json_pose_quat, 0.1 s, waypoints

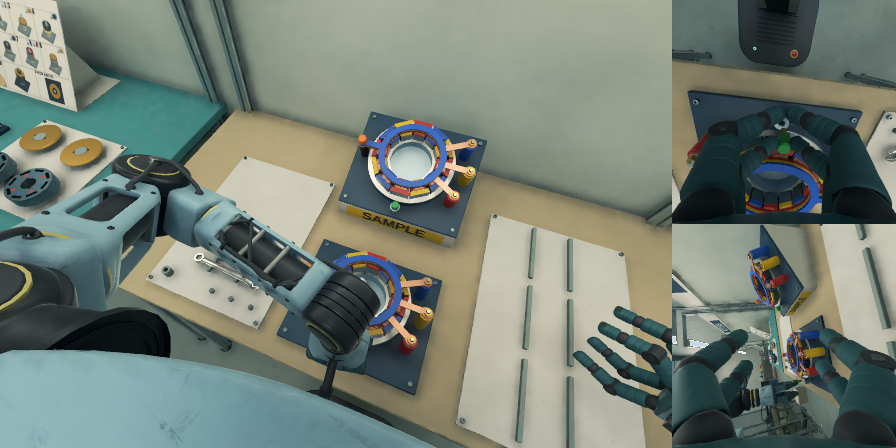R 365 -288 1065, 54 80 -26, -14 -22 -97, 69, tips 19 -43 131, 19 43 131, -19 42 131, -19 -42 131. L 223 63 968, 0 1 -100, -11 99 1, 0, tips 19 9 129, 19 -6 128, -19 -13 130, -19 14 130. Base. Camera 118 25 1530, 51 21 -83, 38 -93 0
{"right": {"position": [0.365, -0.288, 1.065], "rotation": [0.582, -0.760, 0.230, -0.176], "gripper": 0.069, "thumb": [0.019, -0.043, 0.131], "index": [0.019, 0.043, 0.131], "middle": [-0.019, 0.042, 0.131], "ring": [-0.019, -0.042, 0.131]}, "left": {"position": [0.223, 0.063, 0.968], "rotation": [0.001, -0.057, 0.998, 0.003], "gripper": 0.000, "thumb": [0.019, 0.009, 0.129], "index": [0.019, -0.006, 0.128], "middle": [-0.019, -0.013, 0.130], "ring": [-0.019, 0.014, 0.130]}, "base": [0.000, 0.000, 0.000]}

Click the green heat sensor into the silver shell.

{"right": {"position": [0.365, -0.287, 1.065], "ring": [-0.019, -0.043, 0.131]}, "left": {"position": [0.222, 0.061, 0.967], "rotation": [-0.002, -0.065, 0.998, 0.002], "middle": [-0.019, -0.006, 0.128], "ring": [-0.019, 0.007, 0.128]}}
